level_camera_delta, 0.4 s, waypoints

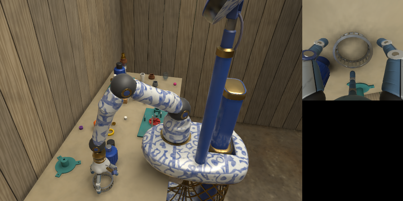R -220 1002 720, 0 100 0, -90 0 -44, 131, tips 0 -73 147, 63 36 147, -64 37 147. Base. Camera 1042, 2 57 82, 100 -3 0

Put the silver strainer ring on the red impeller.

R500505500500500500494t500505500i497498500m504498500 B500500500
